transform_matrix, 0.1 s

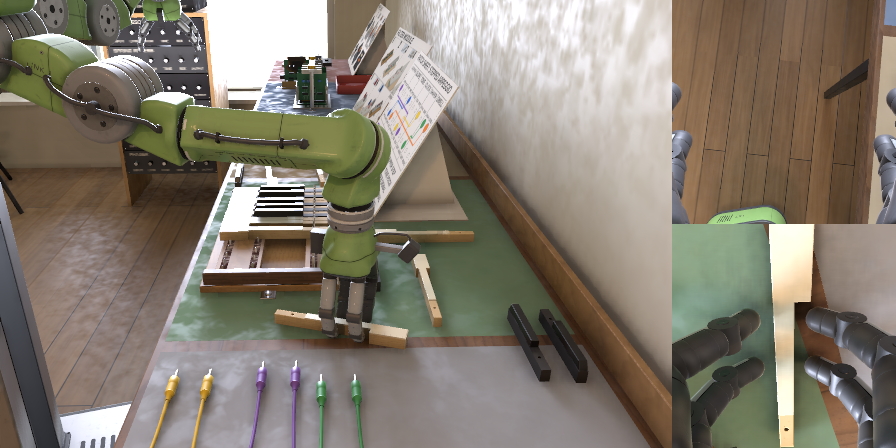R 460 -394 19, 0 0 -100, -54 -84 0, 29, tips 19 -22 147, 18 22 147, -18 22 147, -18 -22 146. L 283 655 262, 9 52 -85, 99 -17 0, 126, tips 18 74 147, 18 -74 147, -18 -74 147, -18 74 147. Base. Camera 250 -1051 486, 25 87 -42, 96 -28 0
right matrix: 0.845 -0.535 0.001 0.460 -0.535 -0.845 0.002 -0.394 0.000 -0.002 -1.000 0.019; gripper: 0.029; thumb: 0.019 -0.022 0.147; index: 0.018 0.022 0.147; middle: -0.018 0.022 0.147; ring: -0.018 -0.022 0.146
left matrix: 0.145 0.986 0.087 0.283 0.837 -0.169 0.520 0.655 0.527 -0.003 -0.850 0.262; gripper: 0.126; thumb: 0.018 0.074 0.147; index: 0.018 -0.074 0.147; middle: -0.018 -0.074 0.147; ring: -0.018 0.074 0.147
base: 0.000 0.000 0.000

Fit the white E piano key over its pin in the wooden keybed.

right gripper: 0.021; thumb: 0.019 -0.017 0.147; index: 0.018 0.016 0.147; middle: -0.018 0.017 0.147; ring: -0.018 -0.018 0.146
left matrix: 0.145 0.986 0.086 0.283 0.837 -0.169 0.520 0.655 0.527 -0.003 -0.850 0.262
